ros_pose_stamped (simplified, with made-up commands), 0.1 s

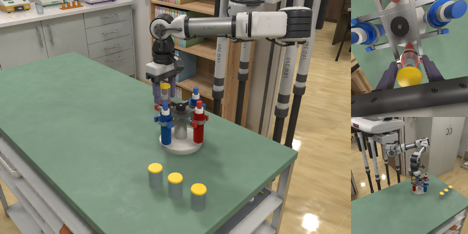R 657 -70 145, 0 0 -100, 99 -13 0, 54. Base. Camera 1400 506 608, -71 -50 -50, -58 81 0
pose: {position: {x: 0.6565, y: -0.0696, z: 0.1446}, orientation: {x: -0.750, y: -0.661, z: 0.000, w: 0.000}}
gripper: {position: 0.0538}
base: {forward: 0.0000, left: 0.0000, turn_left: 0.000}

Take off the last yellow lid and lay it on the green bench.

pose: {position: {x: 0.6566, y: -0.0686, z: 0.1426}, orientation: {x: -0.750, y: -0.661, z: -0.001, w: -0.002}}
gripper: {position: 0.0138}
base: {forward: -0.0002, left: 0.0001, turn_left: 0.000}
